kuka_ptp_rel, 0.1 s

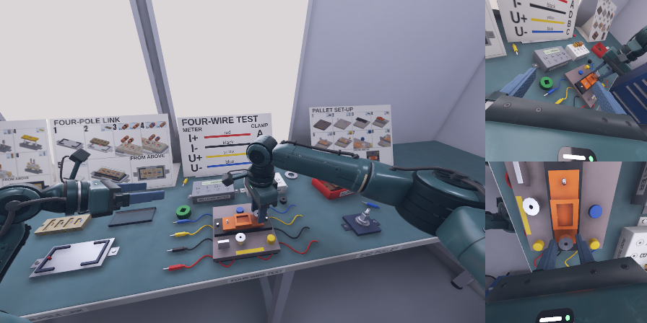R joints 88 7 -88 79 87 -91 132, 476 30 67, 1 1 -100, 87 50 1, 35. L joints -10 43 34 130 -94 69 -5, 415 311 165, 72 -56 -40, -48 -83 28, 110. Torso joints 246. Base. Camera 118 15 458, 85 14 -51, 17 -99 0

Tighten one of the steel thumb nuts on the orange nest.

R: PTP_REL {A1 0.27, A2 0.05, A3 -0.57, A4 -0.05, A5 0.54, A6 0.64, A7 -12.47}
L: PTP_REL {A1 -0.23, A2 -0.28, A3 -0.03, A4 -0.07, A5 -0.08, A6 -0.10, A7 -0.38}
SET_torso({t1 2.0})
